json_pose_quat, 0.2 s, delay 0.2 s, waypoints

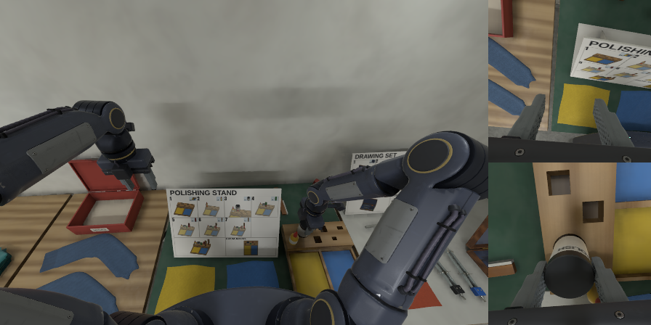R 383 -274 108, 0 0 -100, -100 -1 0, 50. L 410 266 383, 0 0 -100, 0 -100 0, 55. Base. Camera 54 -6 812, 70 -5 -71, -7 -100 0
{"right": {"position": [0.383, -0.274, 0.108], "rotation": [0.000, -0.711, 0.703, 0.000], "gripper": 0.050}, "left": {"position": [0.410, 0.266, 0.383], "rotation": [0.000, -1.000, 0.000, 0.000], "gripper": 0.055}, "base": [0.000, 0.000, 0.000]}

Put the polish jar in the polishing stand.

{"right": {"position": [0.383, -0.274, 0.106], "rotation": [-0.001, -0.710, 0.705, -0.002], "gripper": 0.046}, "left": {"position": [0.410, 0.267, 0.383]}, "base": [0.001, 0.000, 0.000]}
